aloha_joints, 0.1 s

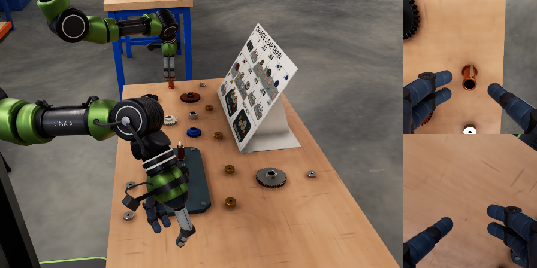R joints 19 -5 105 -24 -67 -143, 454 -394 128, 0 0 -100, -59 81 0, 40, tips 0 -29 145, 12 28 147, -12 28 146. L joints 30 12 73 -35 -63 -118, 483 518 58, 0 0 -100, 13 99 0, 42, tips 0 30 146, 12 -29 147, -12 -29 147. Torso joints 845. Base. Camera 469 -949 698, 7 84 -53, 99 -10 -2
[0.524, 0.212, 1.277, -0.607, -1.101, -2.056, 0.33, 0.000, 0.030, 0.146, 0.012, -0.029, 0.147, -0.012, -0.029, 0.147, 0.335, -0.082, 1.826, -0.412, -1.171, -2.488, 0.32, 0.000, -0.029, 0.145, 0.012, 0.028, 0.147, -0.012, 0.028, 0.146, 0.845, 0.000, 0.000, 0.000]

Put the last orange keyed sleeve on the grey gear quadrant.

[0.527, 0.218, 1.215, -0.624, -1.053, -2.022, 0.34, 0.000, 0.031, 0.146, 0.012, -0.029, 0.147, -0.012, -0.029, 0.147, 0.335, -0.082, 1.826, -0.412, -1.171, -2.488, 0.32, 0.000, -0.029, 0.145, 0.012, 0.029, 0.147, -0.012, 0.028, 0.146, 0.845, 0.000, 0.000, 0.000]
